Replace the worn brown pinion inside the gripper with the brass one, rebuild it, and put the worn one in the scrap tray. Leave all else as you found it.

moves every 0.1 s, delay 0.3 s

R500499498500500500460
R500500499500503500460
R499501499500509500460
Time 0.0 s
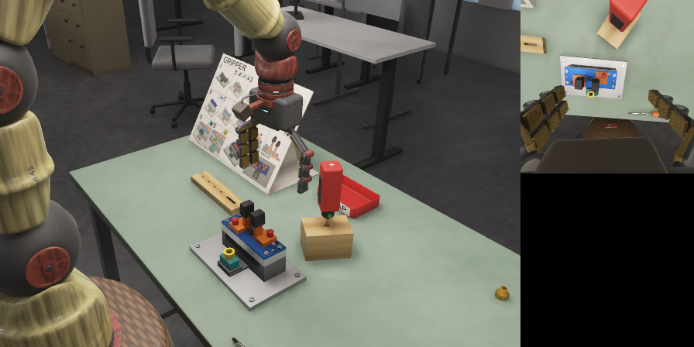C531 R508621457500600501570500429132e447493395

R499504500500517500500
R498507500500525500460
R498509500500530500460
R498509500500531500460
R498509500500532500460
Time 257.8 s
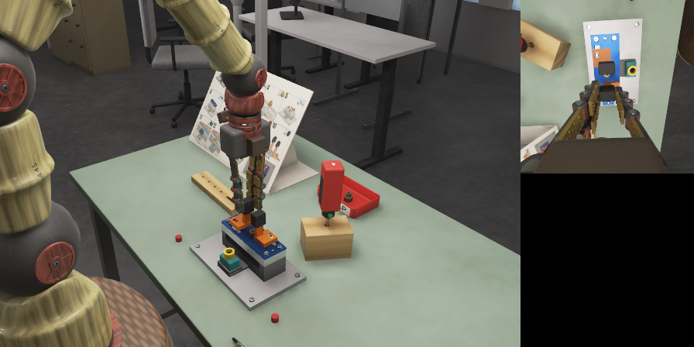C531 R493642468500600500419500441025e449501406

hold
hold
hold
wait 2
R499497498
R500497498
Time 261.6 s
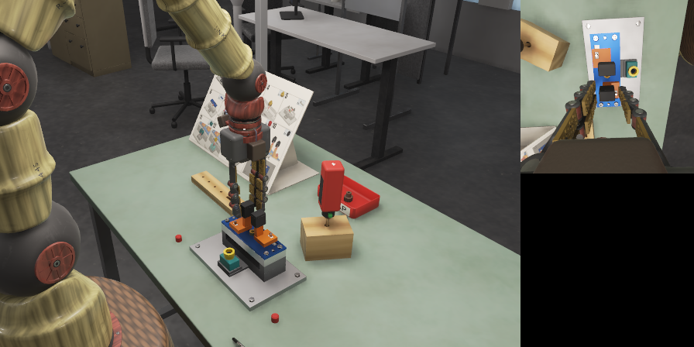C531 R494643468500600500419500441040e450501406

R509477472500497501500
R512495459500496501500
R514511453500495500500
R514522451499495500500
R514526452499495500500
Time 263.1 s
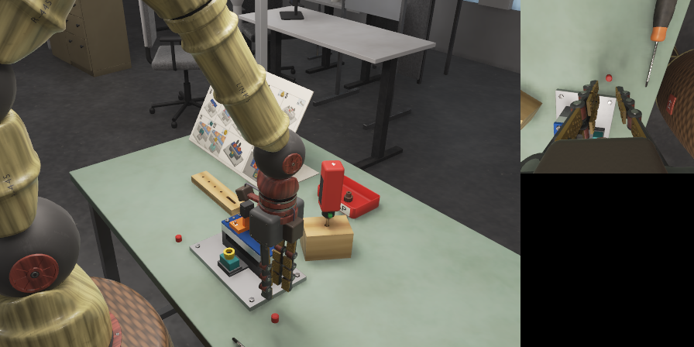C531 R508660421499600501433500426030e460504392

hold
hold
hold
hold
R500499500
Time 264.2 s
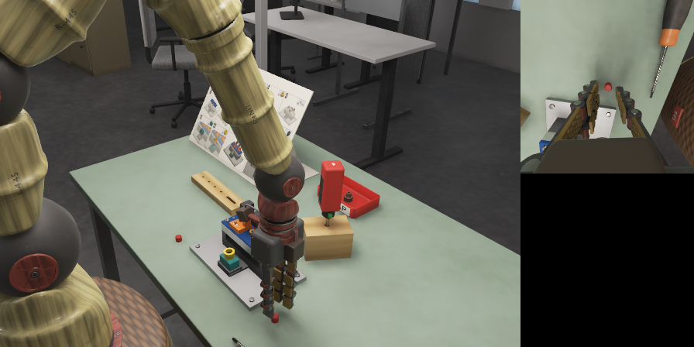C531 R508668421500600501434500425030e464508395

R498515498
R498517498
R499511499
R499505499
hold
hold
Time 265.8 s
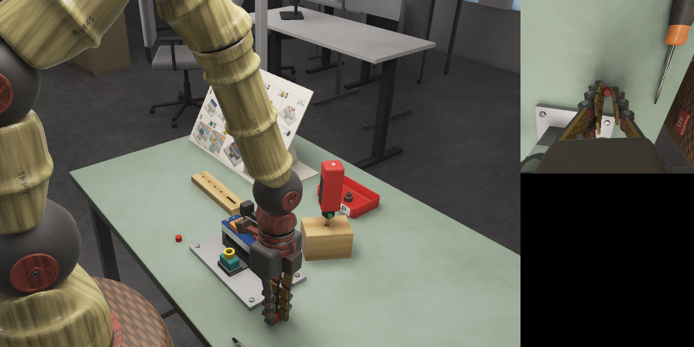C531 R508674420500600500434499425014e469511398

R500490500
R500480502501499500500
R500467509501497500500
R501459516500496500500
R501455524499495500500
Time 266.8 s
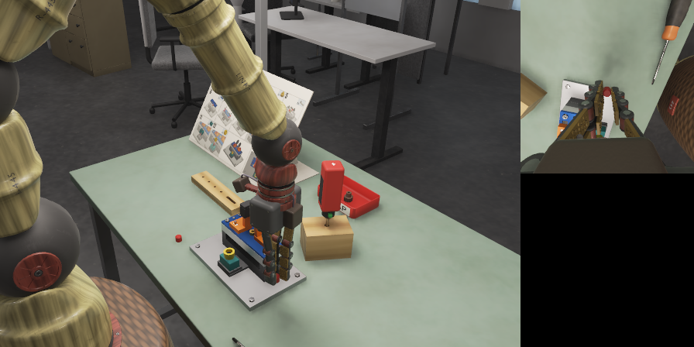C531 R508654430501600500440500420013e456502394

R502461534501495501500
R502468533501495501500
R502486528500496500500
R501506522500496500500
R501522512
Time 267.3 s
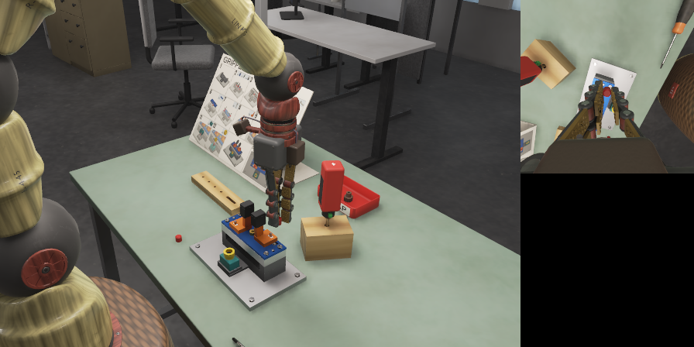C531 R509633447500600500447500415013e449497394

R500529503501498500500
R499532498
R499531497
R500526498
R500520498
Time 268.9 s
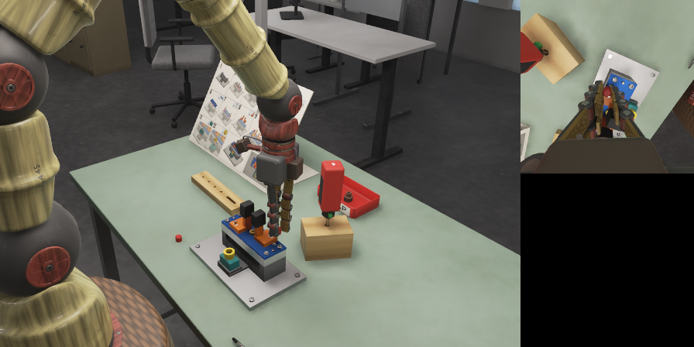C531 R509650457500600500453500412013e459505406

R498499499
R496499500
R495499500
R495499500
R495499500
R495499501
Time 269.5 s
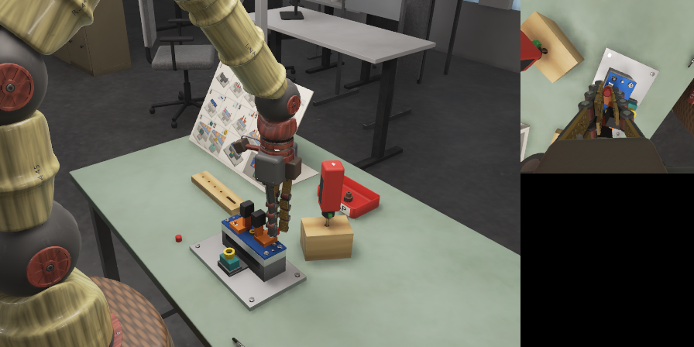C531 R508650458500600500453500412013e458504406

R497501500
R499503499
R500504499501500501500
R500505499
R500505499
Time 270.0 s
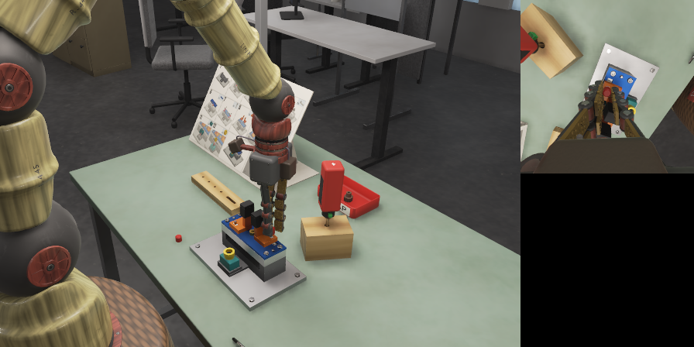C531 R506651458500600500453500412013e457504407

R500504499
hold
hold
R500499499
hold
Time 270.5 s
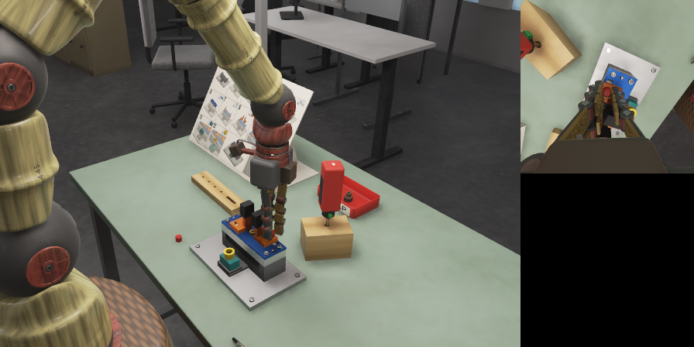C531 R506652458499600500453500412013e459505408

hold
hold
R500498498
R500498498500500500500
hold
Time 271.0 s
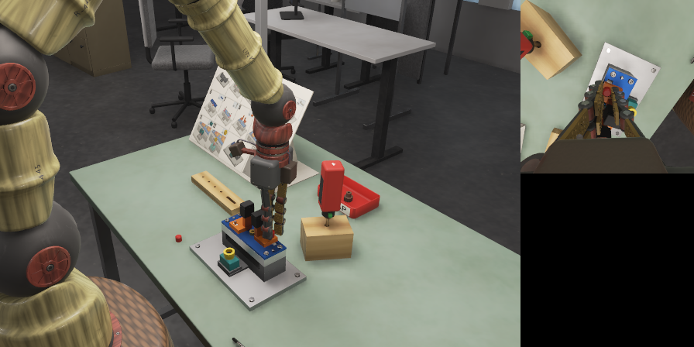C531 R506652458499600500453499412013e459505408

hold
R499498499500500500514
R499498499500500500510
hold
hold
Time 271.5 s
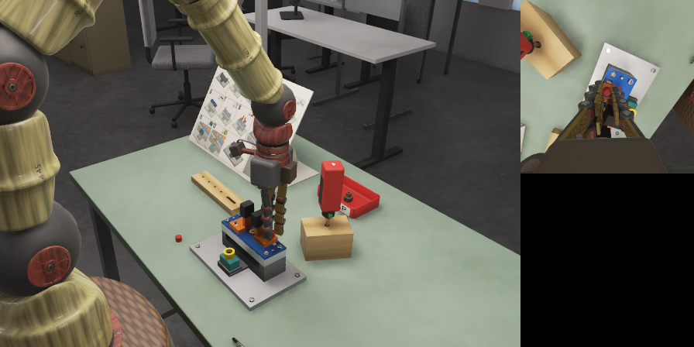C531 R506652458499600500453499412013e459505408

hold
hold
hold
hold
hold
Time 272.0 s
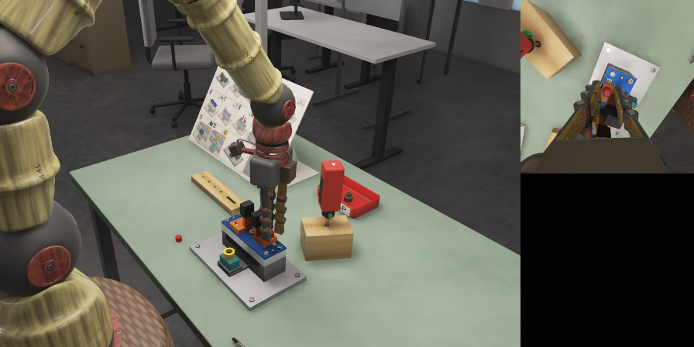C531 R506652458499600499453499412023e458505408

hold
R501492499501500499500
R501485499
R501475499
R500468499500500500506
R500464499
R498464499500498501500
R492465502500489501500
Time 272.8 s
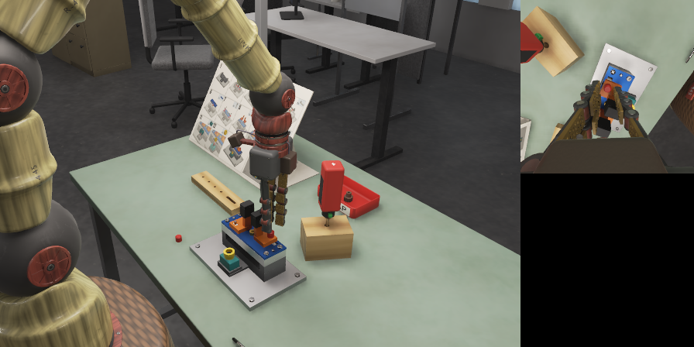C531 R506643458500600501453501412023e454501403

R483469507499480500500
R469483513499474500500
R457499519500471501500
R453511521500470501500
R453518520500469501500
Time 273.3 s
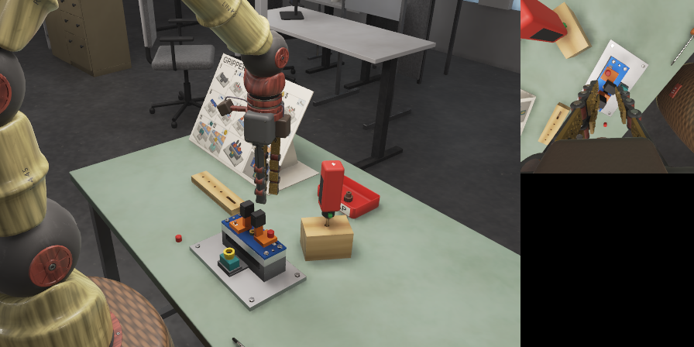C531 R501628461501600500471500404029e447497397

R454523519500469501500
R455525518501469501500
R457526518501469501500
R458529518501469501500
R460533517501469501500
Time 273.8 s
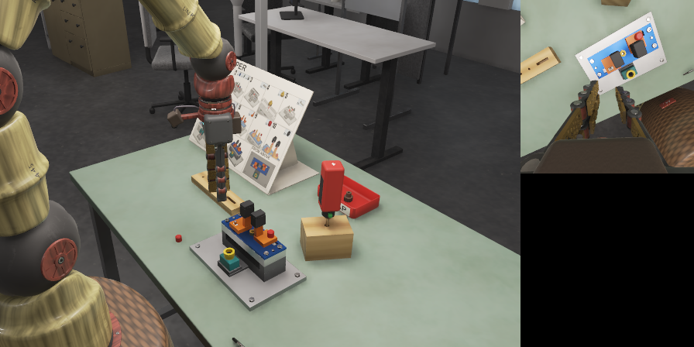C531 R477636472501600499525499403029e441497402

R464537515501469502500
R471542511501469502500
R478543508501472501500
R488536503501480501500
R495525500501489501500
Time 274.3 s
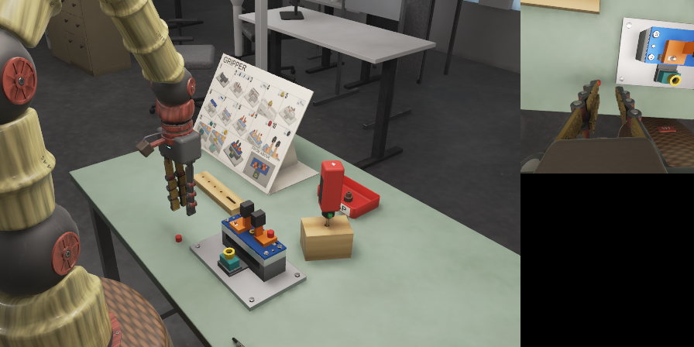C531 R457654481500600499573499432029e438504415

R500512498501495501500
hold
R500499499501500500500
hold
hold
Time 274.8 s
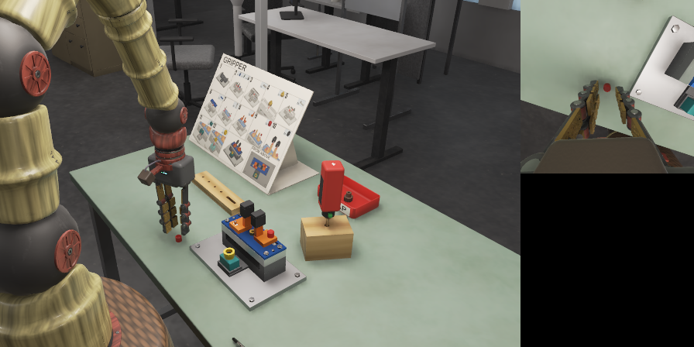C531 R452668483499600499588500453029e439512427

R500507498
R499514497
R499516497
R500510499
R500505498
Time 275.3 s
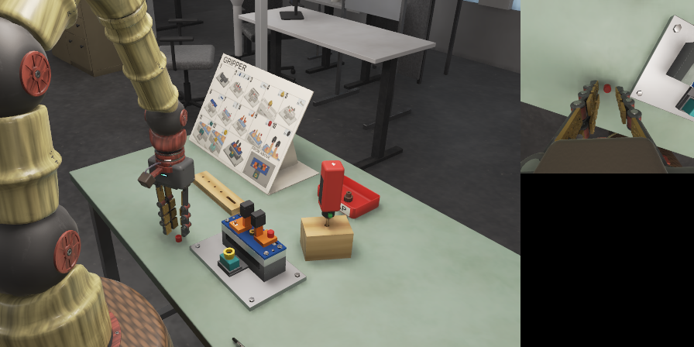C531 R452670483500600500588500453029e439512427

hold
hold
R500498499500500500477
hold
hold
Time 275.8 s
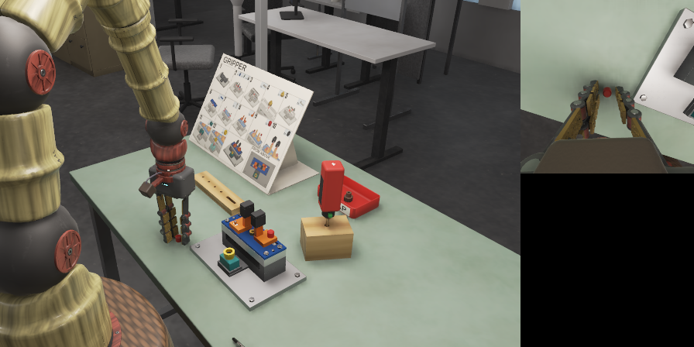C531 R452675482500600500588500453029e440516431

hold
hold
hold
hold
hold
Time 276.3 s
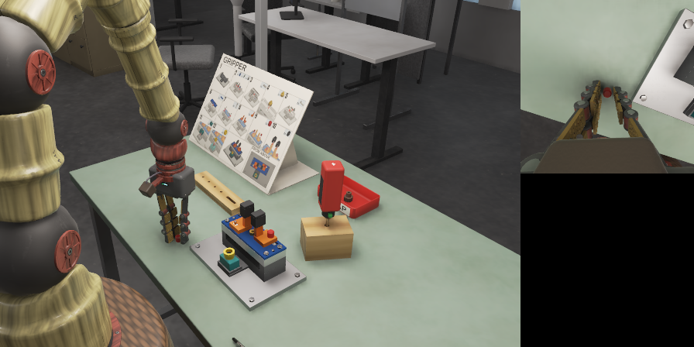C531 R452675483500600500588500453018e440516431

hold
hold
R500490498501497500500
R502480498501491500500
R507467496500481500500
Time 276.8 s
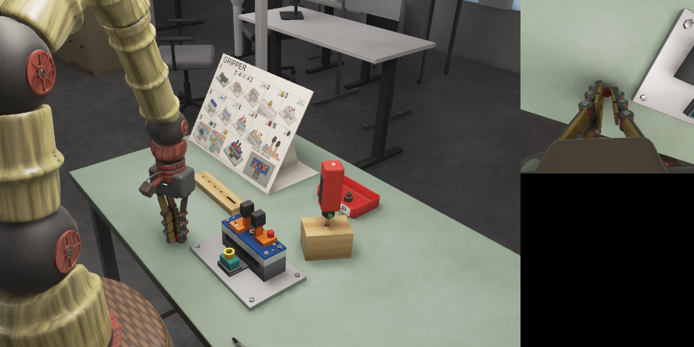C531 R452675483500600500588500453013e440516431

R514461494500472500500
R520459492500468500500
R524460490499466500500
R526461490499465500500
R527462489499465500500
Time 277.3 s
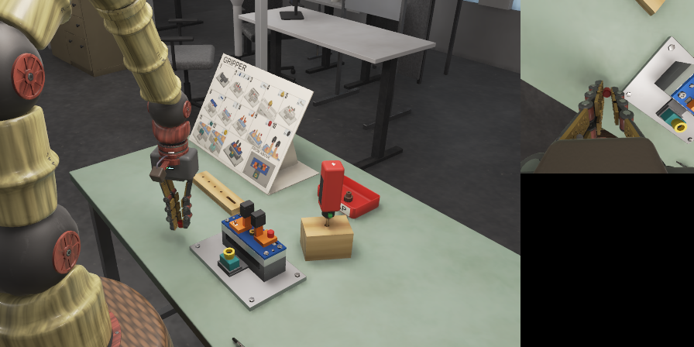C531 R456661481500600501598501482013e439509422

R528463488499466499500
R529462489500466499500
R529463489500465500500
R529466489499466500500
R528478489499470499500
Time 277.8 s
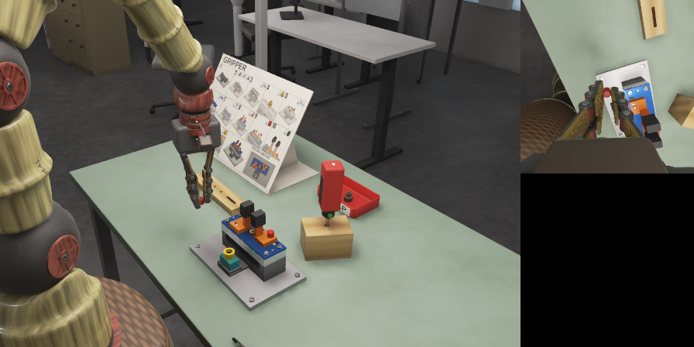C531 R469642476500600500591500542013e440500408

R524493490499475499500
R515512493500480500500
R507526497500485500500
R502533498500492499500
R500532498
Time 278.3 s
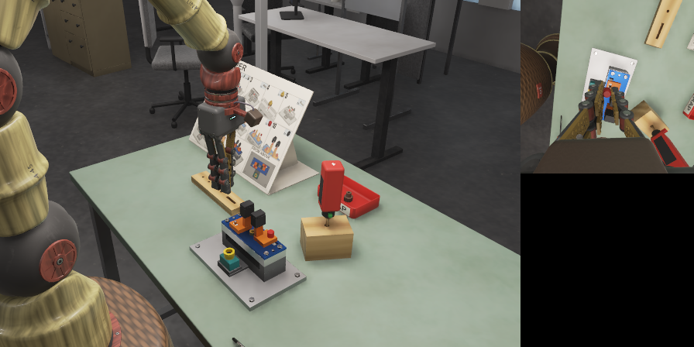C531 R483632471499600500556500583013e442497401

R499526498
R500520497
R500510498
R500503498
hold
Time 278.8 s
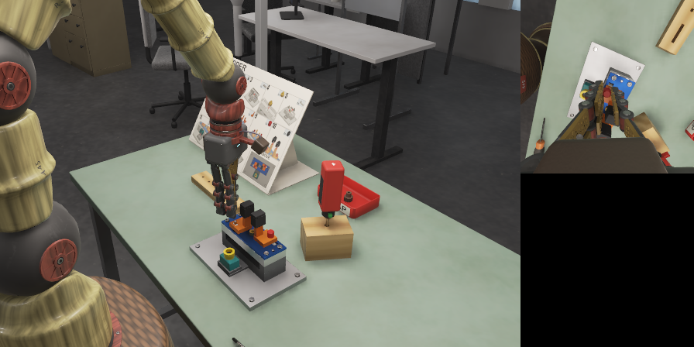C531 R484648471500600499547500588013e447502409

hold
R501498499
R503499498
R505499497
R505499497
R505499497
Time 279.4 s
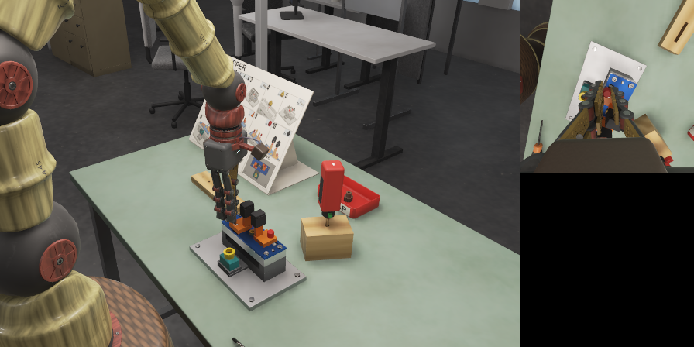C531 R484650471500600500548500588013e448503410

R505499497
R504500497
R502502498
R500504498
R500504499
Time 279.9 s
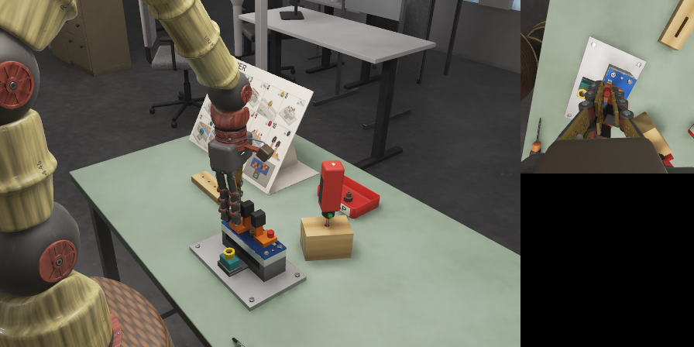C531 R487650470500600500548500588013e449503410

R500504499
R500504499
R500504498
hold
hold
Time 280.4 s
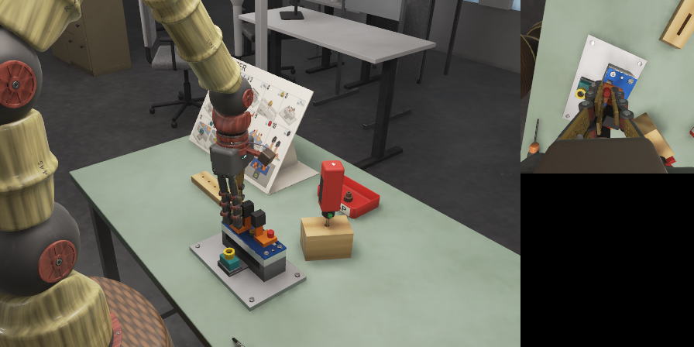C531 R487652470500600500548500588013e450504412

R500499499
hold
R500499499
hold
R500498498
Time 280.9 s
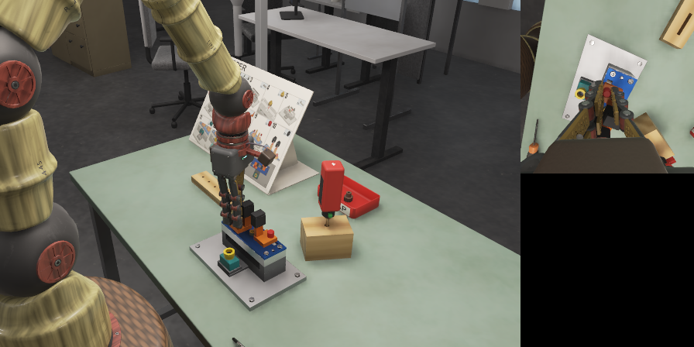C531 R487652470500600500548500588013e450505412

hold
hold
hold
R500498499500500500514
R500498499500500500511
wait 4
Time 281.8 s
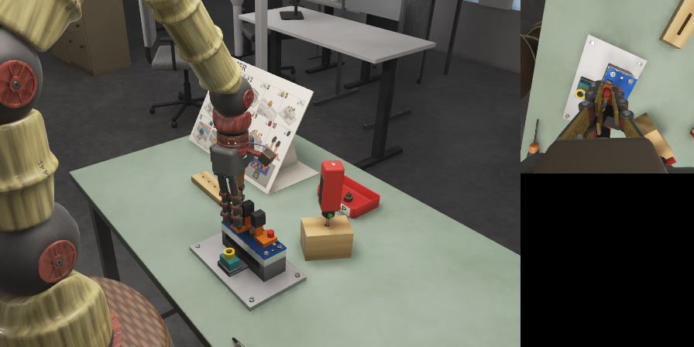C531 R487652470500600500548500588013e450505412

hold
hold
R500491498
R500482498
R500471498
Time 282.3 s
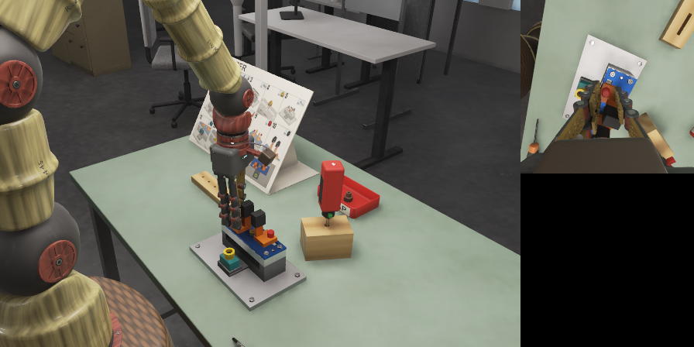C531 R487652470500600500548500588024e450504412

R499466498501500501540
R499463499500500501540
R499461499500500500540
R494455497500500500540
R488449493500500500540
